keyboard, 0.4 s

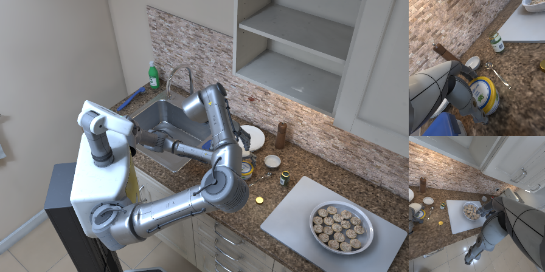R 54 990 975, 0 100 0, 100 0 10, 104, tips 9 -10 133, 25 112 135, 7 113 135, -11 113 131. L 152 1472 1284, 2 100 1, -90 3 -43, 92, tips 10 5 134, 27 -103 135, 7 -104 135, -11 -47 60. Camera 1527, -2 70 72, 100 3 0

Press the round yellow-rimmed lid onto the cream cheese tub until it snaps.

L> a1 f9 x14 thumb -1 14 1 index 0 -7 0 middle 0 -6 0
